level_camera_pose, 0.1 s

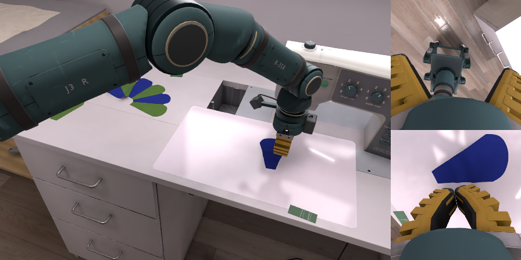R 222 533 565, 0 100 0, 39 0 92, 1. L -695 275 614, 0 100 0, 91 0 41, 87. Camera 587, 1 65 76, 100 -1 0
R556633391500600500539500592001 L326569403500600500591500541087

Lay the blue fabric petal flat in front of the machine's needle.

R556631382500600500540500592000
